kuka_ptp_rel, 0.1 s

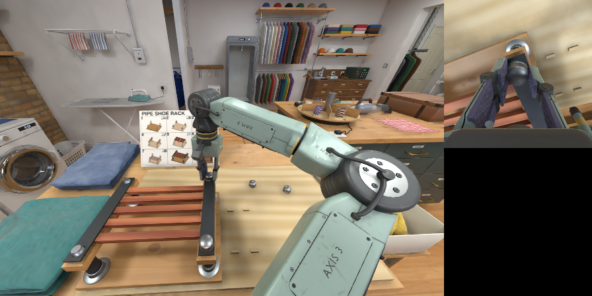R joints 75 112 -70 109 -62 100 -104, 630 -108 160, 0 0 -100, -59 -81 0, 29. Torso joints 618. Base. Camera 241 -28 510, 81 -26 -52, -31 -95 0

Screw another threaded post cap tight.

PTP_REL {A1 -0.13, A2 -0.24, A3 0.03, A4 0.05, A5 -0.17, A6 0.13, A7 12.75}
GRIP(0.7)
